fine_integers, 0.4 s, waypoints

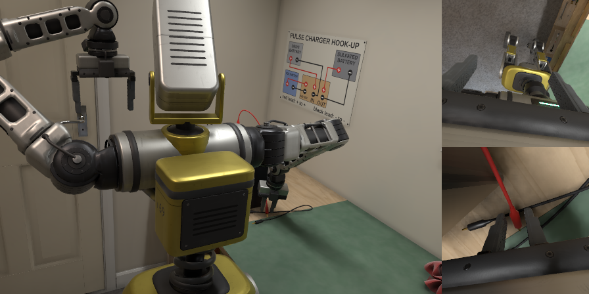R 379 -505 24, 21 -1 -98, -44 -90 -8, 28. L 231 131 517, 0 0 -100, 0 -100 0, 110. Base. Camera -643 282 754, 82 -45 -35, -45 -89 7
37921,-50455,2449,-30061,7084,-3156,2833,23068,13076,51681,31415,1,2,11000,0,0,0

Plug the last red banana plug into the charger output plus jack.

38013,-50471,1995,-30067,7086,-3170,2833,23059,13082,51680,31415,2,-1,11000,-3,1,0
